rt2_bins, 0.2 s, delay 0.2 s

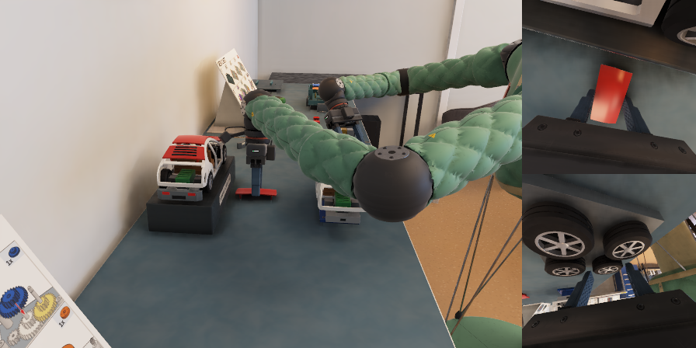R 562 -70 891, -48 52 -71, -73 -68 0, 58. L 756 323 871, -4 17 -98, 23 -96 -17, 49. Camera 418 1312 1336, 29 -88 -38, -95 -32 1

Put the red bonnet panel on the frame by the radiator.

0 128 128 128 128 128 128 121 127 128 130 128 128 128 155
